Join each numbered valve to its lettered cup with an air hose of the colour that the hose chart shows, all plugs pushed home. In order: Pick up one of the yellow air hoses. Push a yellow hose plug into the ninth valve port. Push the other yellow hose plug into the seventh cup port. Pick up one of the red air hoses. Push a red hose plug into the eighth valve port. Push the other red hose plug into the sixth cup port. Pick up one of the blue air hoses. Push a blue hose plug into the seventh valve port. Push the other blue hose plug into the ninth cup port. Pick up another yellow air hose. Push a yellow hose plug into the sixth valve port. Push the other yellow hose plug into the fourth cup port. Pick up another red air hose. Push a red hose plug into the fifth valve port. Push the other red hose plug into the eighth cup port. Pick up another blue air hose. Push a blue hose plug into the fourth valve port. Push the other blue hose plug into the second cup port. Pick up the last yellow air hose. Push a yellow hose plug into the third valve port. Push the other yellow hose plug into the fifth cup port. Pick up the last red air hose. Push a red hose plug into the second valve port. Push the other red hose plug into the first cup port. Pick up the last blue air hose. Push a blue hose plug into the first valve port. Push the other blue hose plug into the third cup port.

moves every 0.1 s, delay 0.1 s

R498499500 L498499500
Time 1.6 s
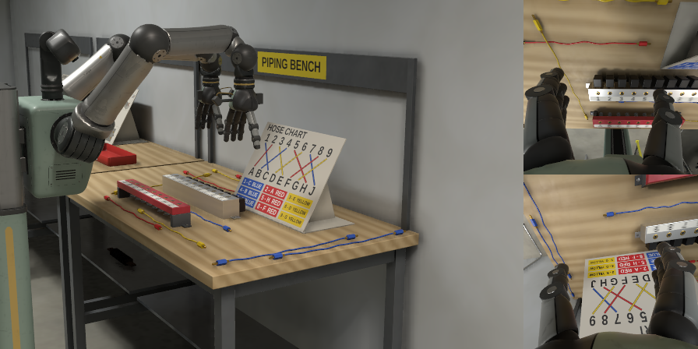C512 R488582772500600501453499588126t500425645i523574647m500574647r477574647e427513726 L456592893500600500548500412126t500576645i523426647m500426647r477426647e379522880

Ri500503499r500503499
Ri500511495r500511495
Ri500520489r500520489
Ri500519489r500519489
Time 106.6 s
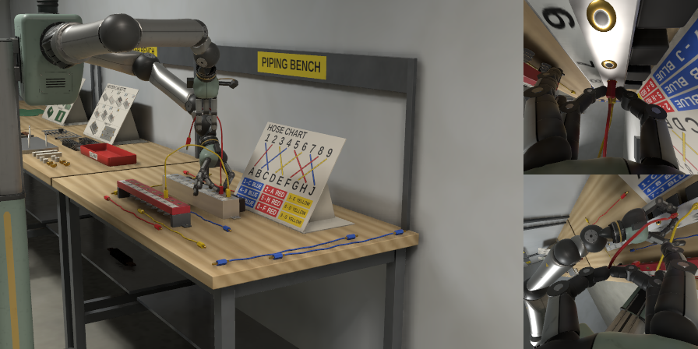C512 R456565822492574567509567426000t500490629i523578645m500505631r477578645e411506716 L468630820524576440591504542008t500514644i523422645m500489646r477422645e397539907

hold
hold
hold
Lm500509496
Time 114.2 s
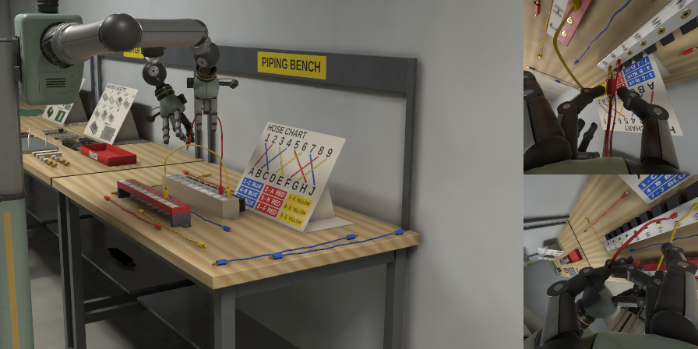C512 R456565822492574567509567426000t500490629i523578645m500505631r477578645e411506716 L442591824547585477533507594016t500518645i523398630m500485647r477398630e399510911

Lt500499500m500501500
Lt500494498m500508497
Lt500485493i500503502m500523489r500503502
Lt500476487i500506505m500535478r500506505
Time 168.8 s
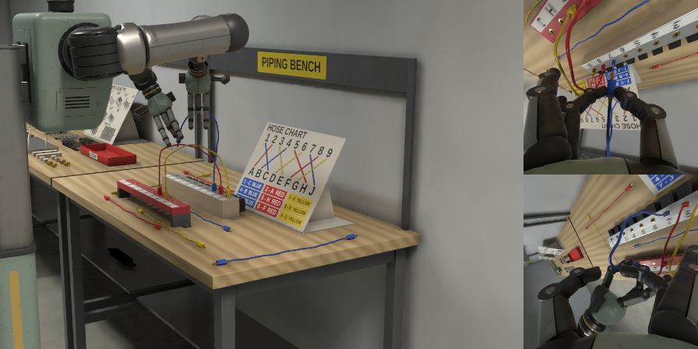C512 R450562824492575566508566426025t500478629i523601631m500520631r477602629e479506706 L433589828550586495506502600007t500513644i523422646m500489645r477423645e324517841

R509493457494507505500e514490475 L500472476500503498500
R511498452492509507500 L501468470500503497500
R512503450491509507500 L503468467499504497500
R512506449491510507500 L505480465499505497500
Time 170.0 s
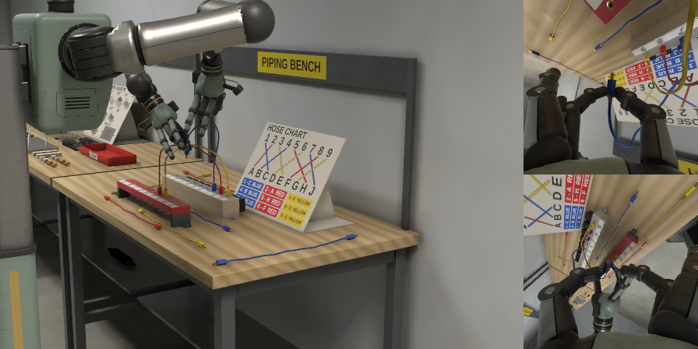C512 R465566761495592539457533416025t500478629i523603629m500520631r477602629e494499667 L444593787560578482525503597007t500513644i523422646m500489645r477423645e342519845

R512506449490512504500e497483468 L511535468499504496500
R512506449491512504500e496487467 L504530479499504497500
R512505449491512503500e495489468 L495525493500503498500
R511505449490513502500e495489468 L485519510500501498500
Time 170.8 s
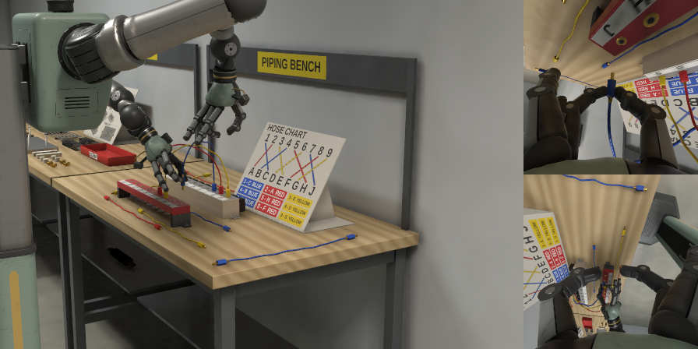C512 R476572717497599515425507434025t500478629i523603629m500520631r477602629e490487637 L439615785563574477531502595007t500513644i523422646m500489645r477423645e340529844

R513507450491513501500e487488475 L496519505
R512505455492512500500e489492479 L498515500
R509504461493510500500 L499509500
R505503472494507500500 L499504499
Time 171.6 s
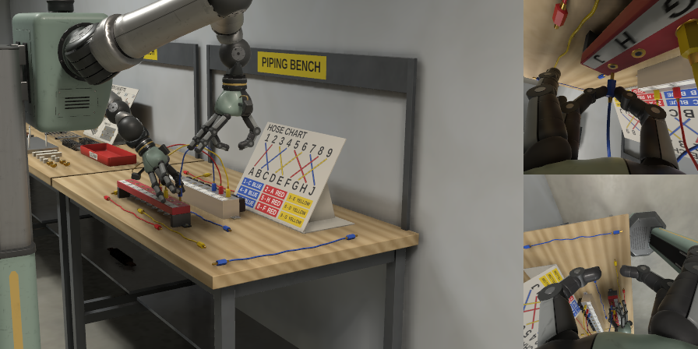C512 R483575690498600499412498453025t500478629i523603629m500520631r477602629e483484620 L437623787563574477531502595007t500513644i523422646m500489645r477423645e339531844

R499499499
hold
Li500501500
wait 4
R499500500 L499500501
hold
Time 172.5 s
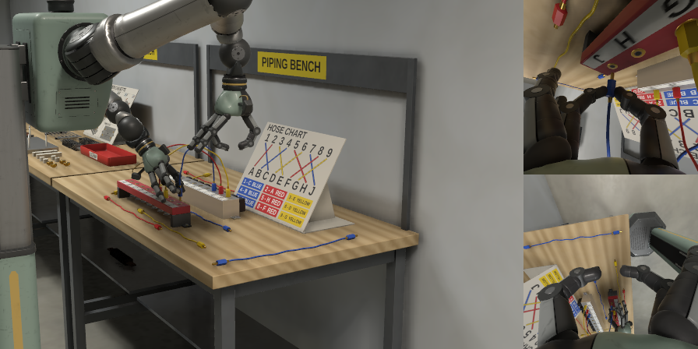C512 R483575690498600499412498453025t500478629i523603629m500520631r477602629e483484621 L437623787563574477531502595006t500513644i523423645m500489645r477423645e339531844

hold
hold
L498501499499500500500
L496502499498500500500
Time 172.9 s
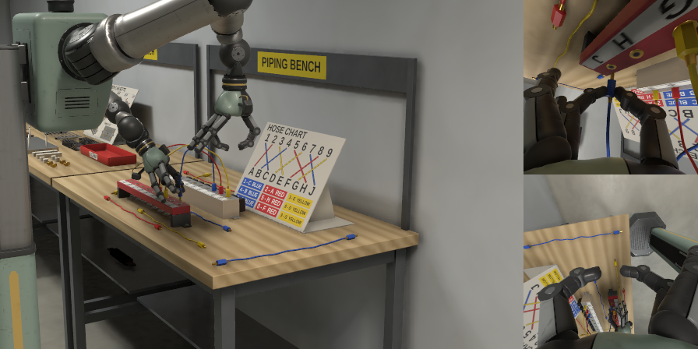C512 R483575691498600499412498453025t500478629i523603629m500520631r477602629e483484621 L437623788563574477531503595006t500513644i523423645m500489645r477423645e339531844

L496503500
L498503499
L499505499
L500506499
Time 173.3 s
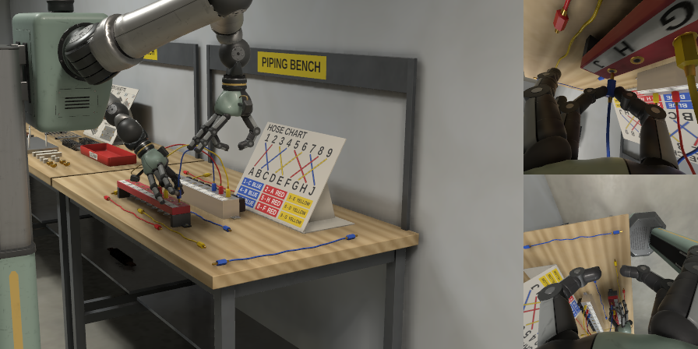C512 R483575691498600499412498453025t500478629i523603629m500520631r477602629e483484621 L436625787563574476531504595006t500513644i523423645m500489645r477423645e338531843

L499507499
L499507500
L498509500
L497512500
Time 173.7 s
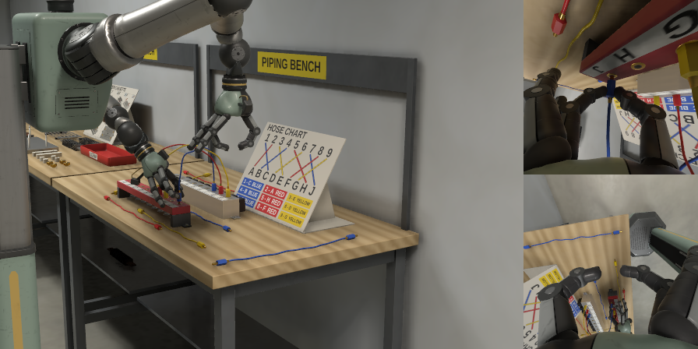C512 R483575690498600499412498453025t500478629i523603629m500520631r477602629e483484621 L436628787563574476531504595006t500513643i523423645m500489645r477423645e339532843

L496513501
L496514501
L497513500t500477488m500535478
hold
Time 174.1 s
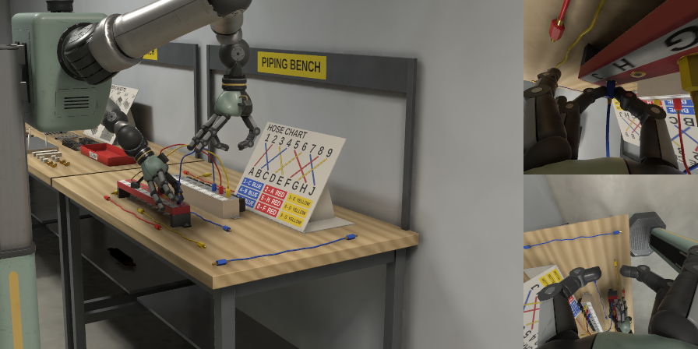C512 R483575690498600499412498453025t500478629i523603629m500520631r477602629e483484621 L436630787564573476531504595006t500512643i523423645m500489645r477423645e340534843

L497508500
L498505500t500480490m500533481
L498502500t500483492m500528485
L499501500t500486494m500525488
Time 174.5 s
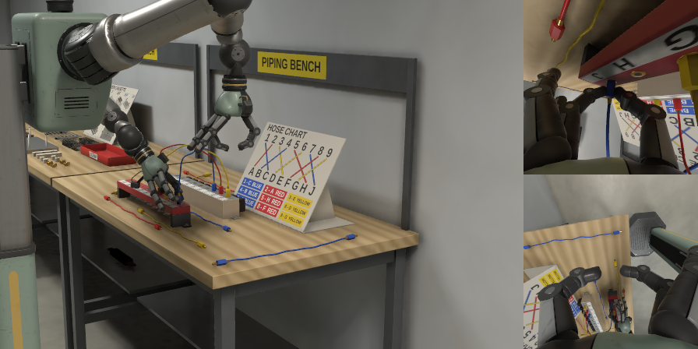C512 R483576690498600499412498453025t500478629i523603629m500520631r477602629e483484621 L436629787564573476531504595006t500512643i523423645m500489645r477423645e340534843

L499501500t500487495m500522490
Lt500489495m500520491
Lt500490496m500517492
Lt500492497m500514494
Lt500494498m500510496
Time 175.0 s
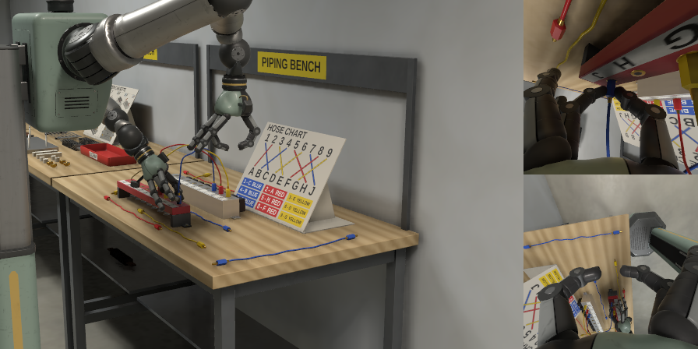C512 R483575691498600499412498453025t500478629i523603629m500520631r477602629e483484621 L436629787563574476531504595008t500513644i523423645m500488646r477423645e340533843

Lt500498499m500504499
Lt500501500m500501500
Lm500500499
Lt500501500m500500499
Lt500501500
Lt500503500m500498500
Lt500507500i500492496m500493500r500492496
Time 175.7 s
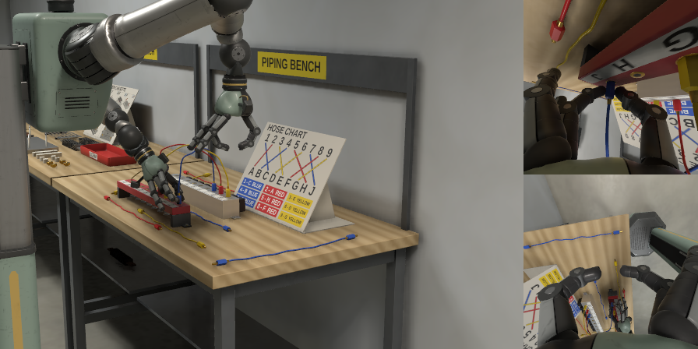C512 R483575691498600499412498453025t500478629i523603629m500520631r477602629e483484621 L436630787563574476531504595012t500515644i523423645m500486646r477423645e340534843

Lt500507501i500486492m500491501r500484491
Lt500506501i500486492m500494501r500483490
Li500487492r500485490
Li500490493r500490493
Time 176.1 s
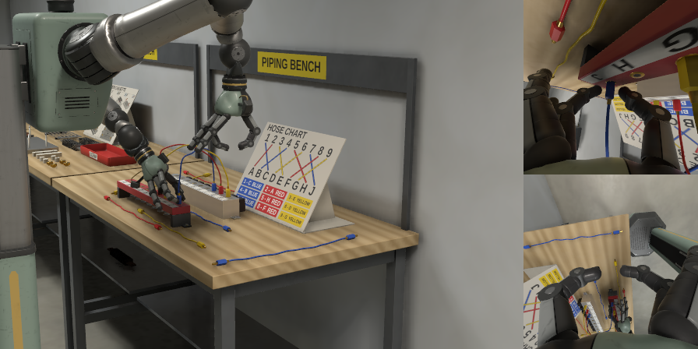C512 R483575691498600499412498453025t500478629i523603629m500520631r477602629e483484621 L436630788563574476531504595026t500521645i523411639m500478646r477409638e340534843

Li500492494r500493495
Li500493495r500496497
hold
L497496500
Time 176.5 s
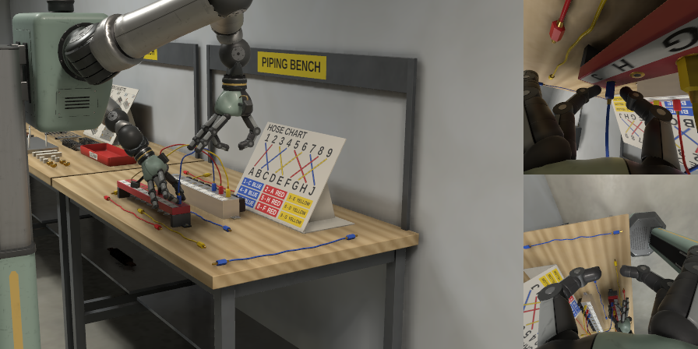C512 R483575691498600499412498453025t500478629i523603629m500520631r477602629e483484621 L436630788563574476531504595028t500523645i523400631m500478647r477398630e340534843

L493492501
L489489499
L485488495500502500500
L484491484500504499500
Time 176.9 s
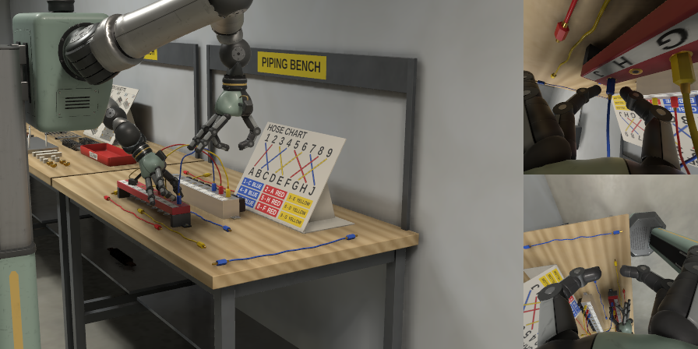C512 R483575691498600499412498453025t500478629i523603629m500520631r477602629e483484621 L433626787563574476532504595028t500523645i523397629m500478647r477398629e335531843

L485496473499506498500
L487500467499507498500
L489499467499509498500
L490489477499510497500
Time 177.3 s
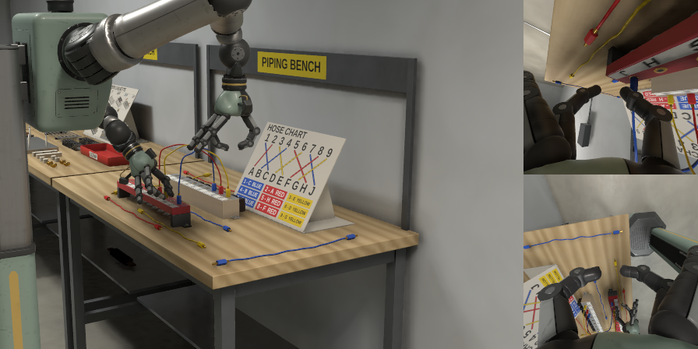C512 R483575691498600499412498453025t500478629i523603629m500520631r477602629e483484621 L428625778562573470539504592028t500523645i523397629m500478647r477398629e334532842

L491477491499510497500
L491465506499510497500
L491457517499511497500
L492453523499511497500
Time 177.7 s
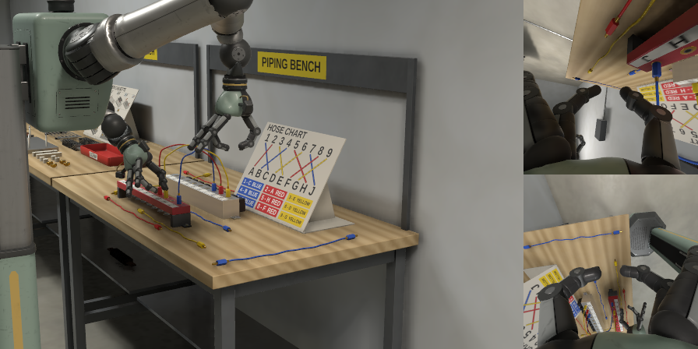C512 R483576691498600499412498453025t500478629i523603629m500520631r477602629e483484621 L424616773560569460552503585028t500523645i523398629m500478647r477398629e328527841

L494453524498511497500
L502456525498510497500
L510459526499510498500
L520462527499510498500
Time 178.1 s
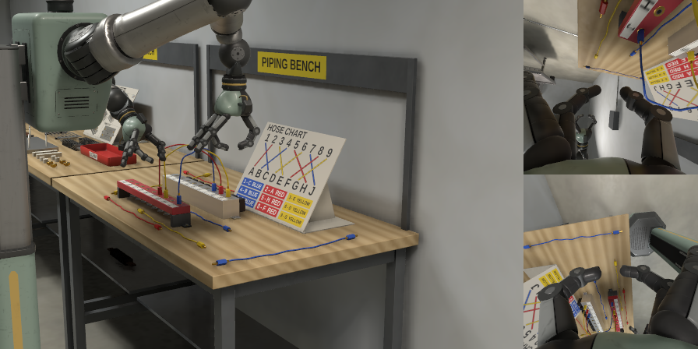C512 R483575691498600499412498453025t500478629i523603629m500520631r477602629e483484621 L422596783556566450565502576028t500523645i523398629m500478647r477398629e314518836

L526465527499510497500
L527470524499508498500
L524474521499507498500
L516481514499505498500
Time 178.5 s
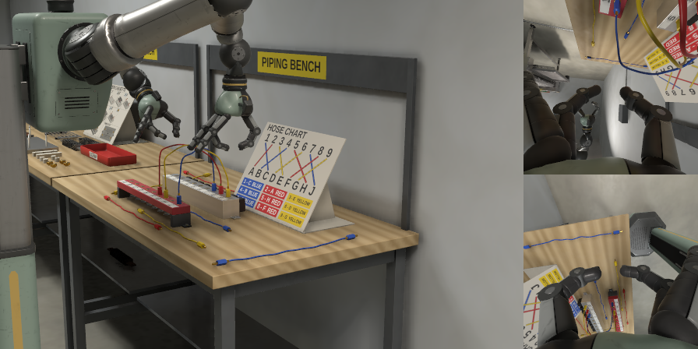C512 R483576691498600498412498453025t500478629i523603629m500520631r477602629e483484621 L432581795551563441575501566028t500523645i523398629m500478647r477398629e321518839

L509488508500503499500
L504494503
hold
hold
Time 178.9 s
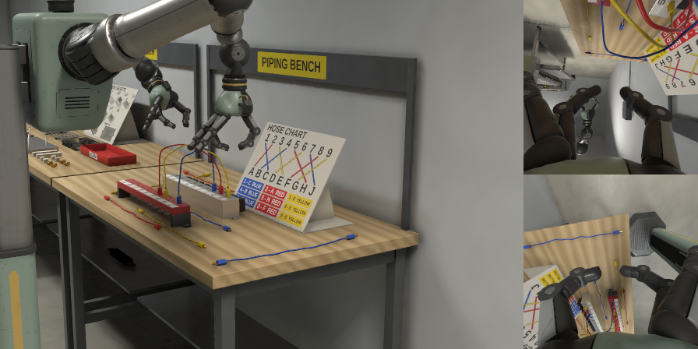C512 R483575691498600499412498453025t500478629i523603629m500520631r477602629e483484621 L437575799548562438579500562028t500523645i523398629m500478647r477398629e326518841

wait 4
L499500498
hold
hold
hold
